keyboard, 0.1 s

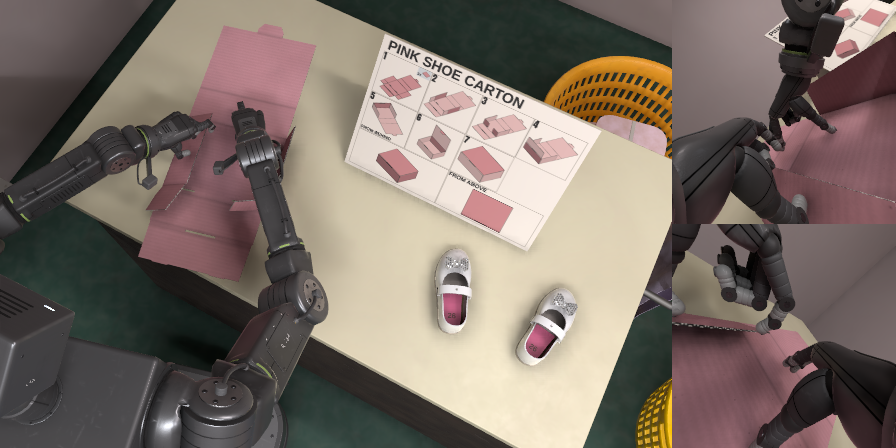R -195 1260 688, -6 97 23, -26 -24 93, 81, tips 13 -12 103, 20 88 105, 5 90 105, -8 34 55, -18 33 50. L -282 1231 654, 31 92 24, -74 39 -55, 37, tips 13 -5 97, 13 -74 97, 5 -37 62, -8 -34 56, -18 -33 50. Base. Camera 1281, 0 93 36, 100 0 0

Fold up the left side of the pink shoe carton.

R> x7 L> a16 r3 s6 e3 z3
